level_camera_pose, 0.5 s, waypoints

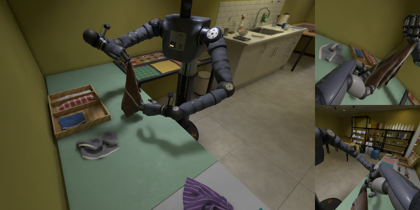R -154 336 827, 52 81 27, 72 -25 -65, 0, tips 10 53 122, 20 43 123, 3 56 129, -12 47 122, -28 49 109. L -60 551 750, -36 21 91, 93 0 37, 29, tips 15 -25 124, 21 -70 125, 4 -69 125, -13 -68 122, -28 -71 109. Base. Camera 732, 1 61 79, 100 -2 0
R462584457552581527572475435000t500500500i500500500m500500500r500500500l500500500 L485638437464521591593500537029t500500500i500500500m500500500r500500500l500500500 B500500500

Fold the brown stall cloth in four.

Rt508519490i499490495m502486493 L488638442445521581583499556022t500493499i500502500m500502500r500501500l500502500
